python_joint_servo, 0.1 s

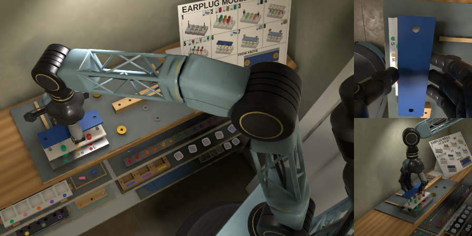R joints -17 20 6 92 -3 67 41, 672 246 122, 1 0 -100, 96 -29 1, 44, tips 0 -34 175, 30 33 178, 0 33 178, -30 33 177. Torso joints 260. Camera 187 508 1108, 26 -44 -86, -74 -66 12
arm.servo_j([-0.300, 0.357, 0.108, 1.601, -0.044, 1.177, 0.708])
arm.gripper.move(0.044)
arm.move_thumb(0.000, -0.034, 0.175)
arm.move_index(0.030, 0.033, 0.178)
arm.move_middle(0.000, 0.033, 0.178)
arm.move_ring(-0.030, 0.033, 0.177)
torso.move(0.260)

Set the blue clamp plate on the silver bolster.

arm.servo_j([-0.304, 0.349, 0.111, 1.618, -0.042, 1.172, 0.714])
arm.gripper.move(0.029)
arm.move_thumb(0.000, -0.014, 0.169)
arm.move_index(0.030, 0.022, 0.175)
arm.move_middle(0.000, 0.022, 0.175)
arm.move_ring(-0.030, 0.023, 0.175)
